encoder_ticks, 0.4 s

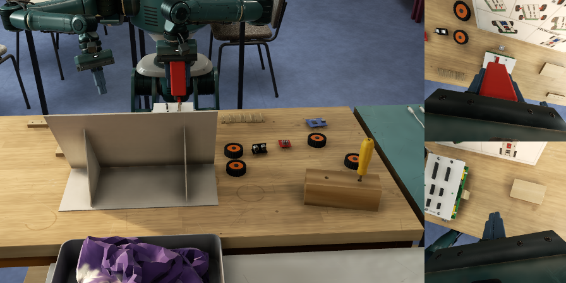R joints 81 70 -79 135 -105 74 -143, 397 -209 148, 36 21 -91, 49 -87 0, 0. L joints 100 13 -85 71 -83 100 61, 522 37 232, 0 0 -100, 4 -100 0, 42. Torso joints 407. Base. Camera 1806 93 844, -84 3 -54, 3 100 0
2969,2842,1151,3579,856,2889,416,0,3185,2196,1080,2853,1101,3184,2742,42,407,0,0,2048

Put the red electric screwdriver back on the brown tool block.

2969,2841,1151,3580,855,2889,417,5,3199,2237,1089,2862,1108,3205,2697,32,407,0,0,2048
